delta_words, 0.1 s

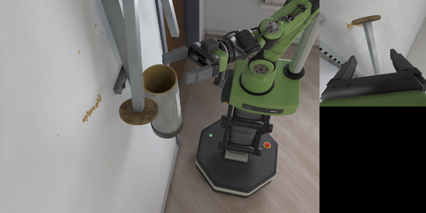R -23 627 482, -84 -25 -48, 53 -24 -81, 94. Camera 2265, -9 86 51, 99 11 0

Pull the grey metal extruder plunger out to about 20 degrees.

R right 15 down 4 away 10 tipaway 0
